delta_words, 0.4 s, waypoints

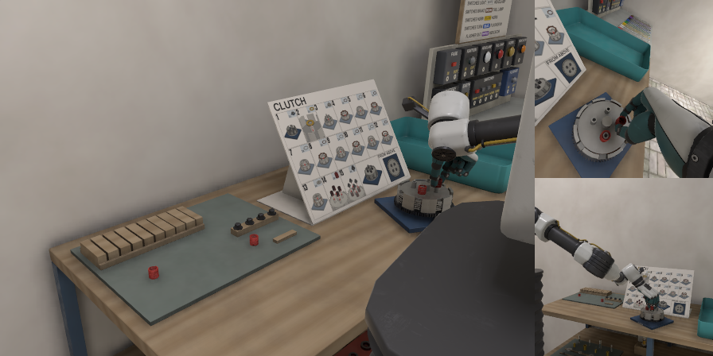R 394 417 1025, -16 97 19, 78 0 63, 5, tips 15 33 124, 15 62 125, 7 45 63, -10 43 56, -22 42 51. Base. Camera 512, 0 37 93, 100 1 0

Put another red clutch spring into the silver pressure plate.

R down 10 close 5t501512496i502489497m500500500r500500500l501499500 B500500500
